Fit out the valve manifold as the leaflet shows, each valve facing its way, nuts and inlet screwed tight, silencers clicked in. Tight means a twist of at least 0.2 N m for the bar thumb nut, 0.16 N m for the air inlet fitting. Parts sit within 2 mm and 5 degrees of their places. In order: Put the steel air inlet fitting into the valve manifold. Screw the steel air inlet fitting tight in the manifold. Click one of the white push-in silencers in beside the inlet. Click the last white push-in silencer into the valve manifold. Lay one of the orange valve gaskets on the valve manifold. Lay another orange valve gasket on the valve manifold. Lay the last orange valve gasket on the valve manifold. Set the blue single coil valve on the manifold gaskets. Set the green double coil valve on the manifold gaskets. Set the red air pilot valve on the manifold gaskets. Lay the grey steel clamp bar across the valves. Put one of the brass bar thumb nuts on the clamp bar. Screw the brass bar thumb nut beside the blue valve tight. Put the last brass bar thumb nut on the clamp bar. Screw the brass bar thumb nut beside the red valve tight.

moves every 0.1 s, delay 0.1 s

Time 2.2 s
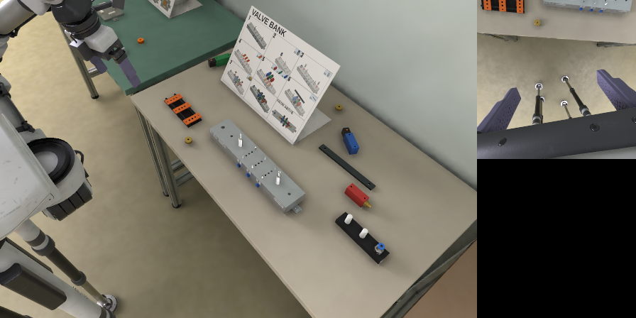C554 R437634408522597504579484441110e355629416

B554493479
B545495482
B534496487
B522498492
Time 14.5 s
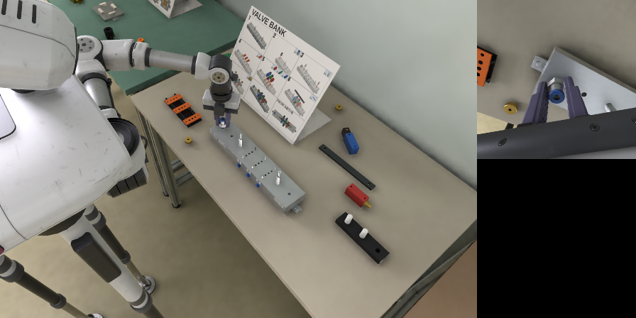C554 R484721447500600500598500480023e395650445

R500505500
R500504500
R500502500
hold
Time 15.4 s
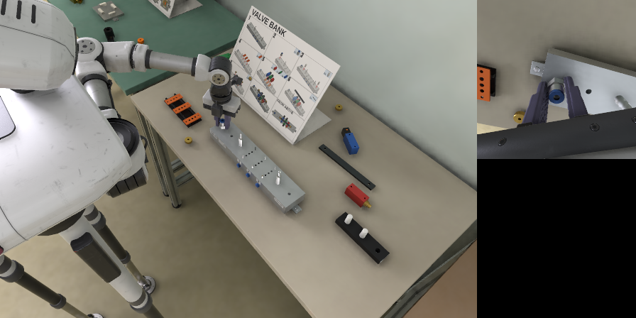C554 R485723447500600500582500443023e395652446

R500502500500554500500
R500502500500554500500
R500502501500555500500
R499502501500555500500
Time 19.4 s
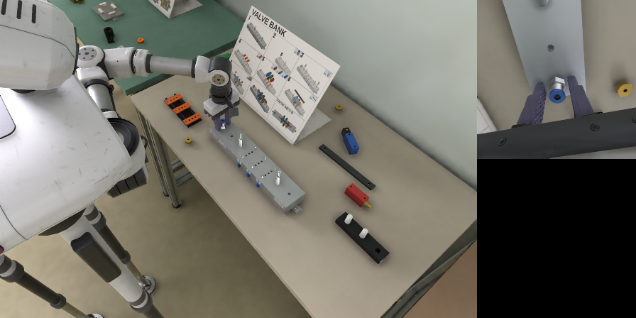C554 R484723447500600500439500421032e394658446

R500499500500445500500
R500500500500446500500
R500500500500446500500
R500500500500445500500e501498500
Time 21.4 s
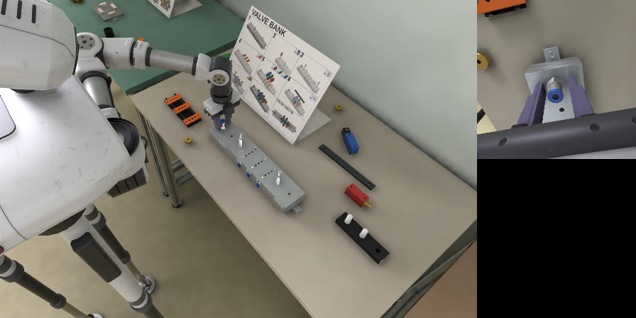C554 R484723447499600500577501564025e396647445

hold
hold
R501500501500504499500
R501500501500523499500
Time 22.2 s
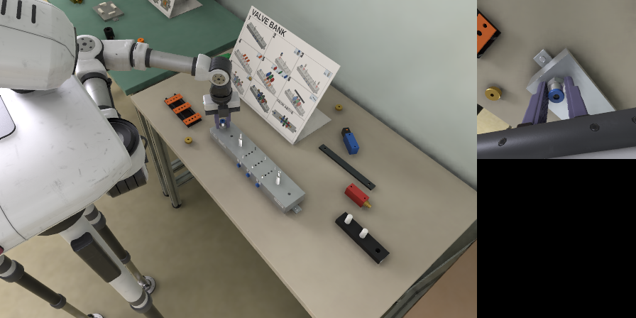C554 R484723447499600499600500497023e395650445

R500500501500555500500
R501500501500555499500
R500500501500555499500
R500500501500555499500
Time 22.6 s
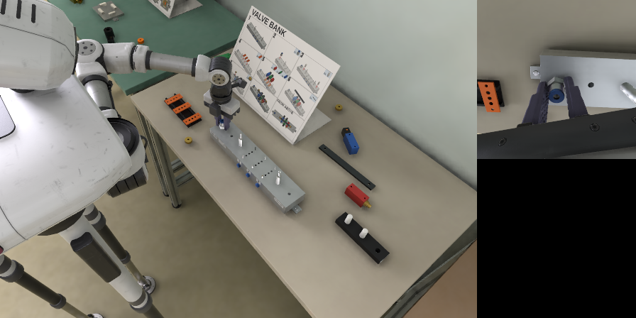C554 R484723447499600499567500426023e395653446

R500500501500555499500
R500500501500555500500
R500500501500555500500
R500500501500555500500
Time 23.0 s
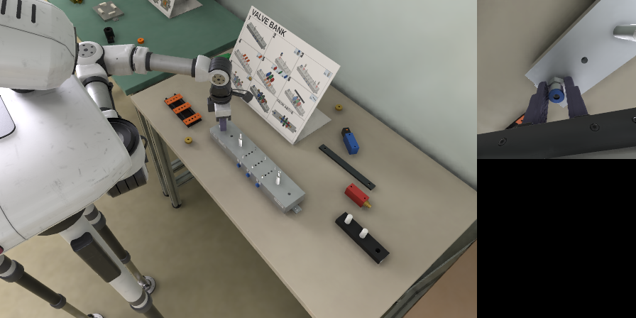C554 R484723447500600500492500400023e394655446

R500500501500555500500
R500500501500555500500e500510501
R500500501500555500500
R500500501500555500500
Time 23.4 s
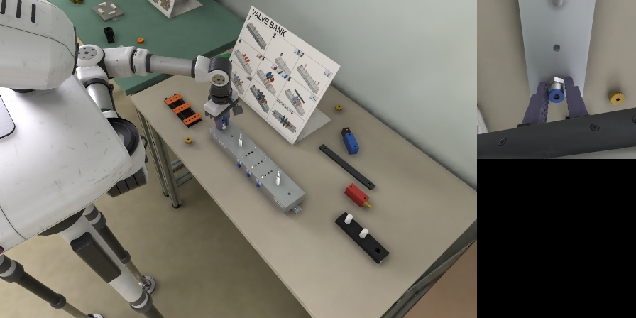C554 R484723447500600500423500437023e394658446

R500500501500555500500
R500500501500555500500
R500500501500555500500
R500500501500555500500
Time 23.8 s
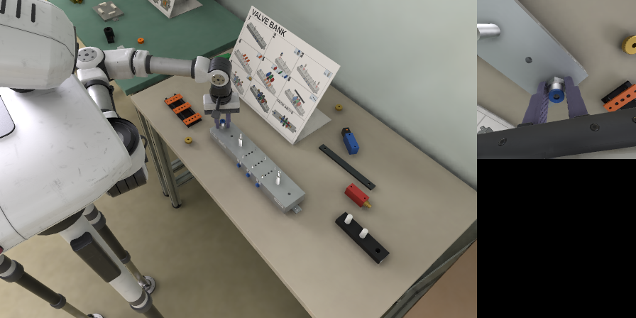C554 R484723447500600500401500512023e394660446

R500500501500555500500
R500500501500555500500
R500500501500555500500
R500500501500555500500
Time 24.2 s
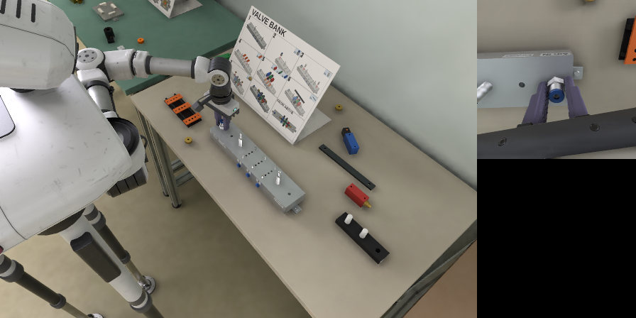C554 R484723447500600500440500580023e394661446

R500500501500551500500
R500500501500532500500
R500500501500512500500e500503500
hold
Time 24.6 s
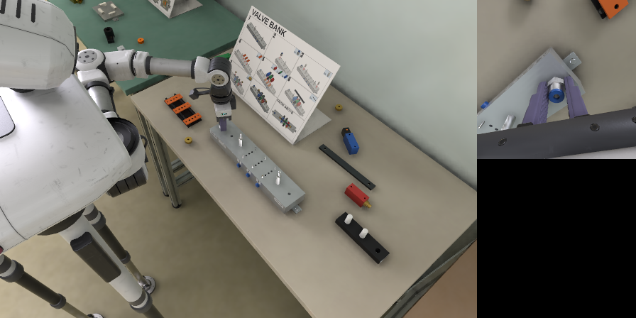C554 R484723447500600500485500599023e394661446

hold
R500500501500500500514
R500500501500500500509
hold
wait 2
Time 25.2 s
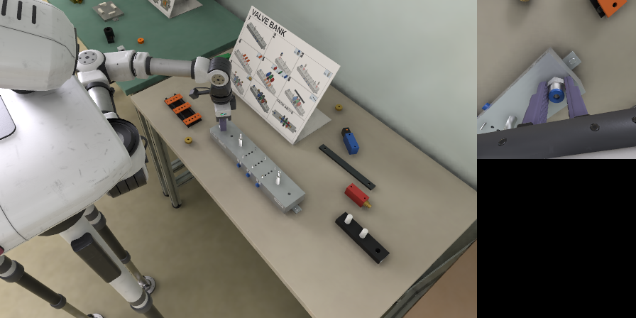C554 R484723447500600500485500599030e394662446

hold
R500500500500496500500
R500500500500477500500
R500500500500457500500
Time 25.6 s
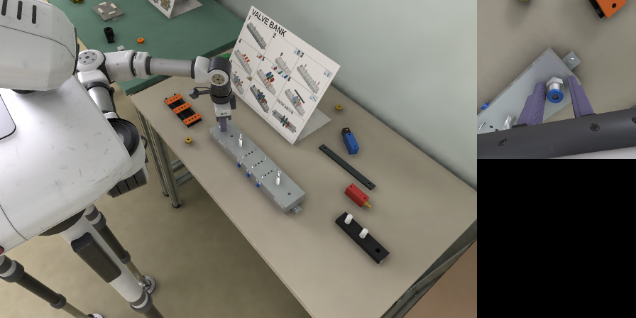C554 R484723447500600500479500598032e394661446

R500500499500448500500
R500500499500446500500e500499500
R500500500500445500500
R500500501500445500500
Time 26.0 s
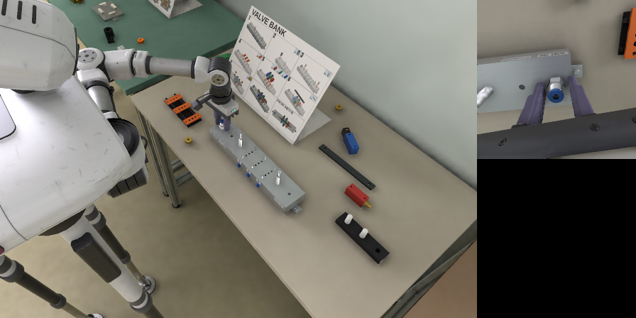C554 R484723447500600500417500556032e394660446

R500500500500446500500
R501500500500446500500
R501500500500445500500e499499500
R500500500500445500500
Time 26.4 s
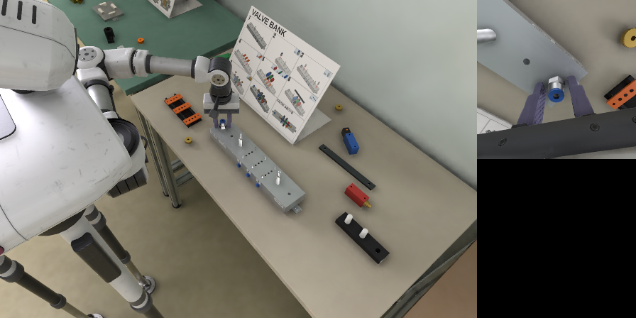C554 R485723447500600500402500480032e394658446

R499500500500446500500
R500500500500446500500
R500500500500445500500
R500500500500445500500e498498500
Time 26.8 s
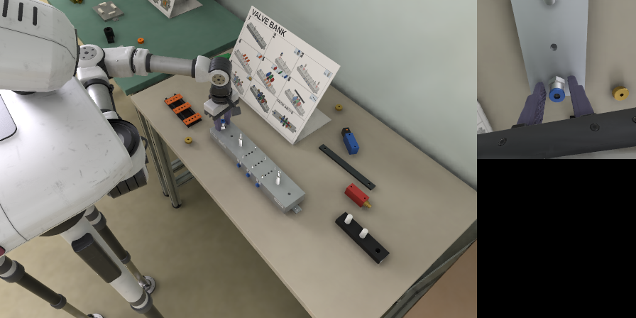C554 R484723447499600500456499410032e395656446

R500500500500445499500
R500500500500445499500
R500500500500446500500
R500500500500446500500
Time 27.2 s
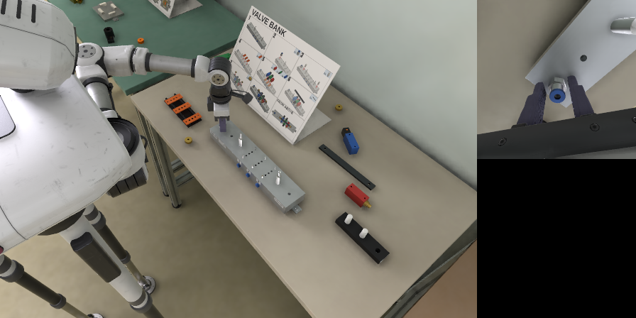C554 R484723447500600500525500403032e394655446

R500500500500445500500e502498500
R500500500500445500500
R501500500500446500500
R500500500500446500500
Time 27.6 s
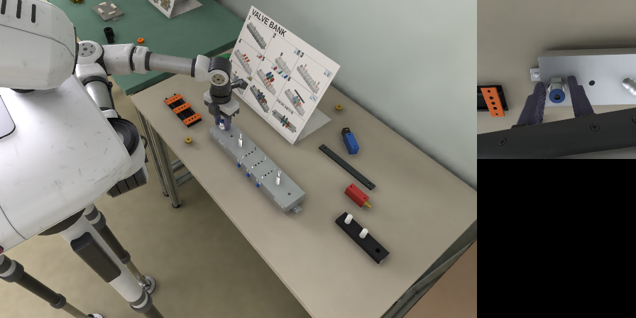C554 R484723447500600500587500451032e395653446

R500500500500445500500
R500500500500445500500
R500500500500446500500
R500500500500449500500
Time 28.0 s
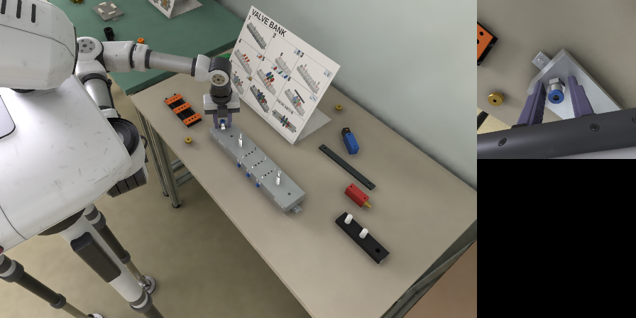C554 R485723447500600500596500528032e395649445

R500500500500468500500
R500500500500488500500
hold
R500500500500500500467
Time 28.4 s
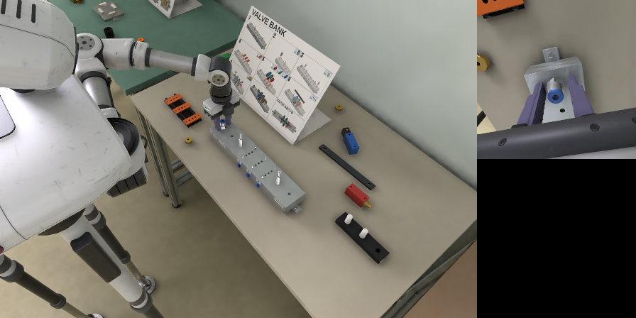C554 R484723447500600500578500563032e395648445

hold
hold
hold
hold
hold
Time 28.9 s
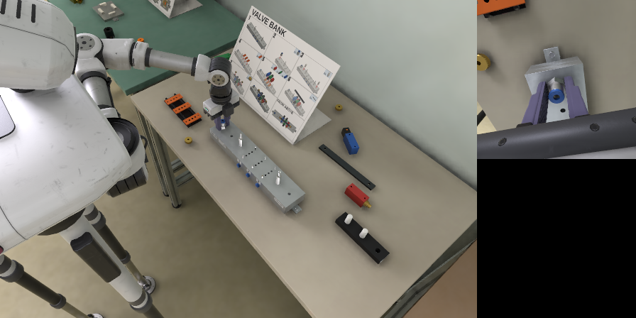C554 R484723447500600500578500563024e395648445

R501500501500504500500
R501500501500522500500e499507501
R501500501500542500500
R501500501500553500500
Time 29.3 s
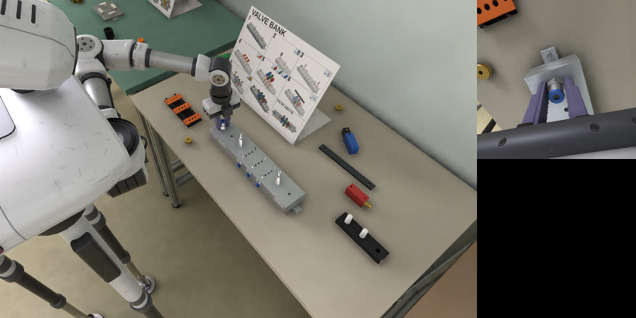C554 R484723447500600500593501536023e395650445

R501500501500555500500
R500500501500555500500
R500500501500555500500
R500500500500555500500
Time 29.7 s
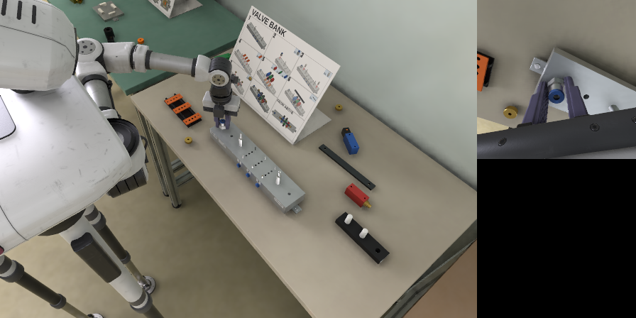C554 R484723447500600500591500458023e395653446

R500500500500555500500
R500500501500555500500
R500500501500555500500
R500500501500555500500
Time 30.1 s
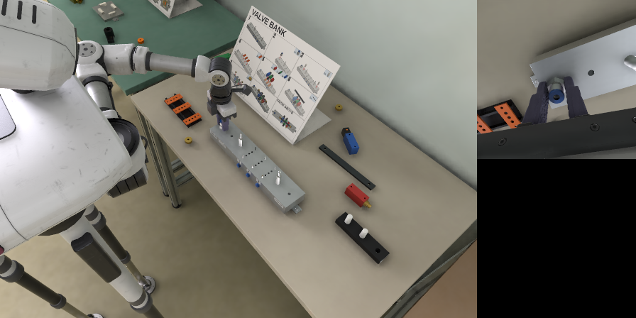C554 R484723447500600500532500405023e394655446

R500500501500555500500e500509501
R500500501500555500500
R500500501500554500500
R500500501500554500500
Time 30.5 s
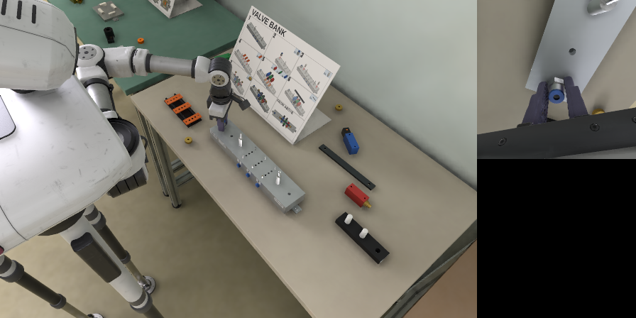C554 R485723447500600500454500411023e394658446

R500500501500555500500
R500500501500555500500
R500500501500554500500
R500500501500554500500
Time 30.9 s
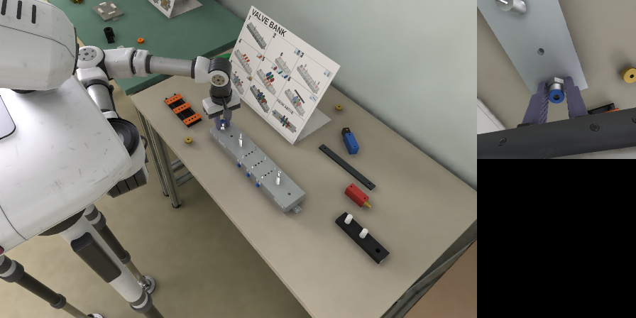C554 R484723447500600500404500472023e394659446

R500500501500555500500
R500500501500555500500
R500500501500554500500
R500500501500554500500
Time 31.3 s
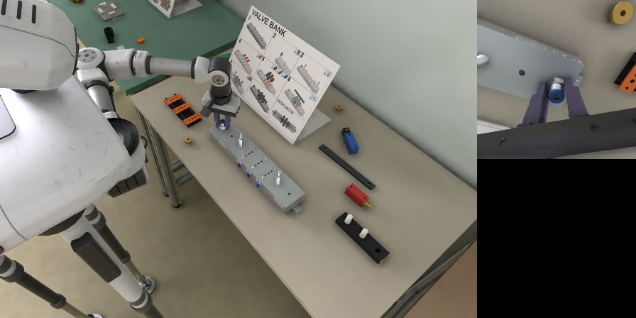C554 R484724447500600500413500550023e394660446

R500500501500555500500
R500500501500555500500
R500500501500551500500e500506500
R501500501500532500500
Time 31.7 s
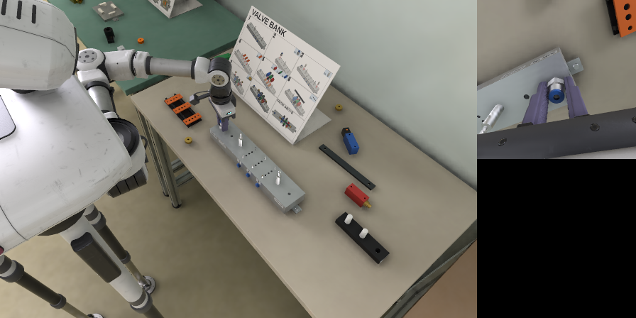C554 R484724447500600500474500597023e394662446

R501500501500512500500
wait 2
R500500501500499500515
R500500501500499500509
hold
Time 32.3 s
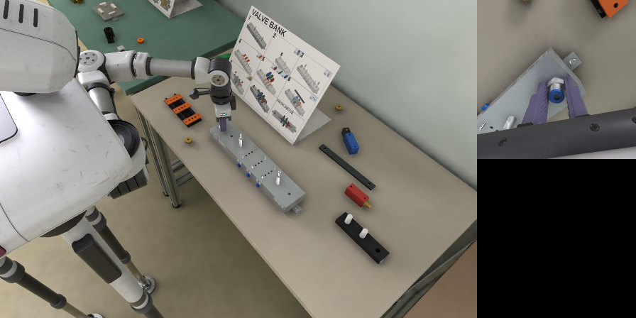C554 R484724447500600499485500599023e394662446

hold
hold
hold
R501500500500496500500
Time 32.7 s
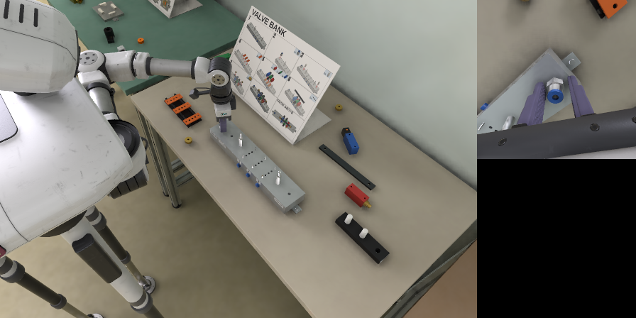C554 R484724447500600500484500599032e394662446

R501500500500478500500
R500500500500458500500
R500500500500447500500
R500500500500445500500
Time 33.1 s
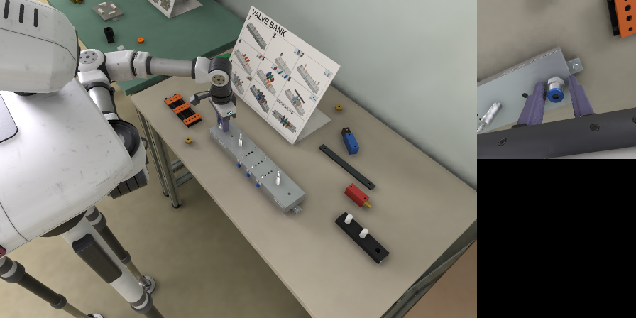C554 R485724447500600500437500578032e394661446

R500500500500445500500
R500500500500446500500e501499500
R500500500500446500500
R500500500500445500500
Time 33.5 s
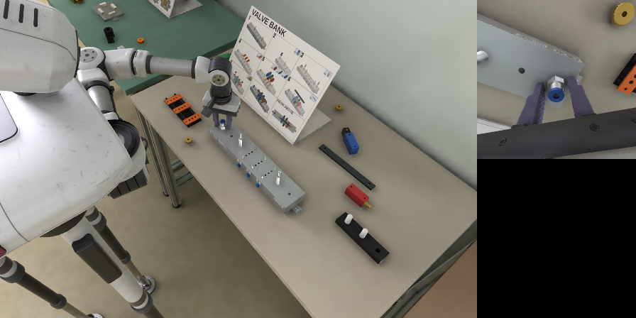C554 R485724447500600500400500509032e394659446

R500500500500445500500
R500500500500446500500
R500500500500446500500
R500500500500445500500
